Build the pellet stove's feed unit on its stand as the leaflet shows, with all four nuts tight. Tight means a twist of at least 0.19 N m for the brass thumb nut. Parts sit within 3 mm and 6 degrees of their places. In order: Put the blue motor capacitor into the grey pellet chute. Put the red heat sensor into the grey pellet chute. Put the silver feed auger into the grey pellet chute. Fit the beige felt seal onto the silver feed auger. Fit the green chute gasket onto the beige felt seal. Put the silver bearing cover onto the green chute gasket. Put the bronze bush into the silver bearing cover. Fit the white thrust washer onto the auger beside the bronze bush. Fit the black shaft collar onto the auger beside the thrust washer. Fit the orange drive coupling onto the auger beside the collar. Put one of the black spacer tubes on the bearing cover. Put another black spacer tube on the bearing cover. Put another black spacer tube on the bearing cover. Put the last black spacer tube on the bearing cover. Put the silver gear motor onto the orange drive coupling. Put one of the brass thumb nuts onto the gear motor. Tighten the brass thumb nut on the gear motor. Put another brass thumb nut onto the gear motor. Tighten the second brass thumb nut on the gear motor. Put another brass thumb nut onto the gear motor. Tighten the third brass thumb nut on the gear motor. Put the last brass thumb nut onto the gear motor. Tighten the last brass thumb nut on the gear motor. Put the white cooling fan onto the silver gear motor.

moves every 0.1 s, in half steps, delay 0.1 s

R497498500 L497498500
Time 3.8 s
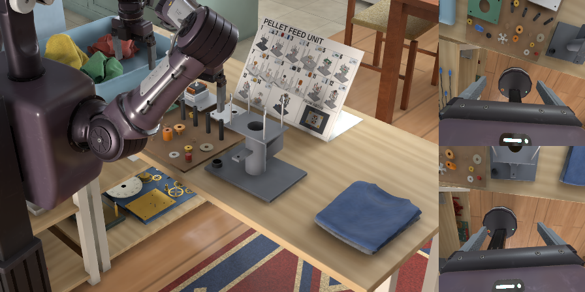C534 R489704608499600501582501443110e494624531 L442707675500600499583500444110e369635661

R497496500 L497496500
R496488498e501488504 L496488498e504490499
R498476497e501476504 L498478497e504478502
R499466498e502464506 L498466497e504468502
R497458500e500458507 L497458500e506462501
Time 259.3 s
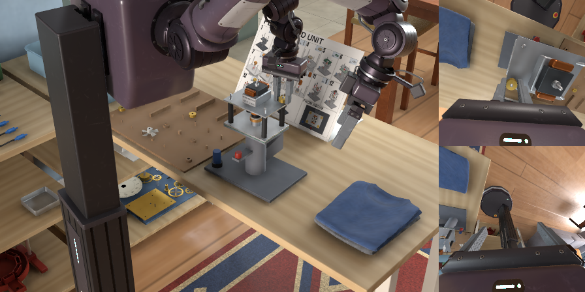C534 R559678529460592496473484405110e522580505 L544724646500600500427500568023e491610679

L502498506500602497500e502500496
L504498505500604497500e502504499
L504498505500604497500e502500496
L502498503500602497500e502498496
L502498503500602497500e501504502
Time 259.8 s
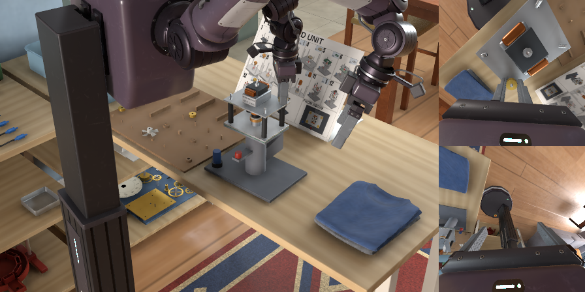C534 R558678529460592496473484405110e522580505 L544724647500600500515500599023e492610679

L502498503499604498500e500500500
L501498502499604498500e502500496
L501496502499602498500e502504499
L501496502499602498500e501506502
L501496502499604498500e502500496
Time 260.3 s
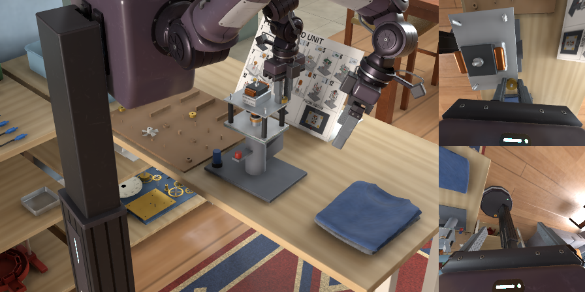C534 R559678529460592496473484405110e522580505 L544724647499600500590501544023e492610679

L500496500499604498500e502500496
L500496500499600498514
L498496501499586498509
L498496501499568498500
L498496501500538500500
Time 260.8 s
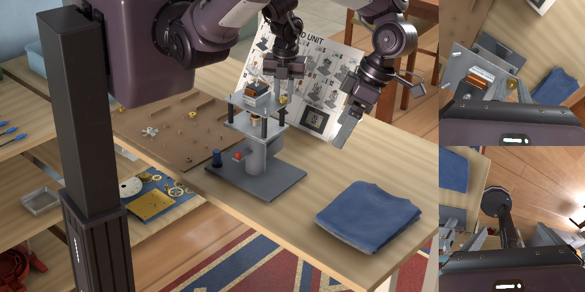C534 R559678529460592496473484405110e522580505 L544724647499600499592500462023e492607676

L498496501500514500500
hold
L496500501
hold
hold
hold
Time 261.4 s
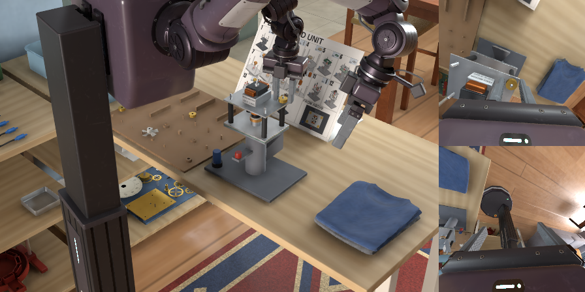C534 R559678529460592496473484405110e522580505 L544724647499600499590500456032e492606676

L497498500500472500500
L497498500500442500500
L497500502502420499500
L496500501500406500500
L496498501500400500500
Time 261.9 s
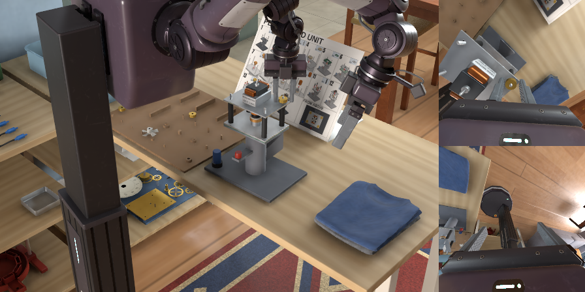C534 R559678529460592496473484405110e522580505 L544724647500600499599500511032e491611680

L496498501500398500500
L497500500500398500500
L497500500502398499500
L496498501502398499500
L496498501500398500500
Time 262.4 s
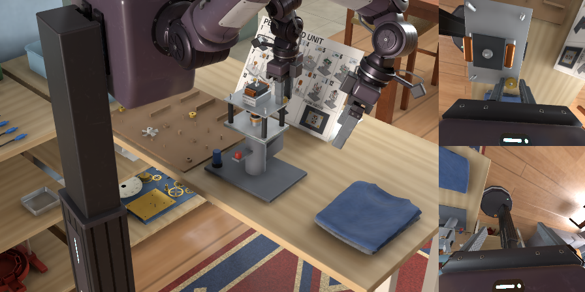C534 R559678529460592496473484405110e522580505 L544724647501600500547500589032e490620686

L497498502500398500500
L497500502500398500500
L497500500500398500500
L497500500500398500500e503514498
L497498500500400500500e504498495
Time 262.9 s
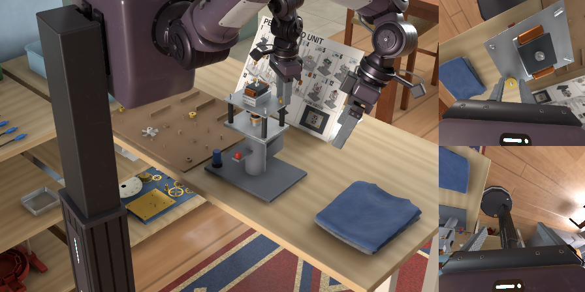C534 R559678529460592496473484405110e522580505 L545724647500600500453500588032e489627688

L497498500500398500500e504498495
L497498500500398500500e502506499
L496498501500398500500e504500495
L496500501500398500500e504502495
L497500500500398500500e504498495
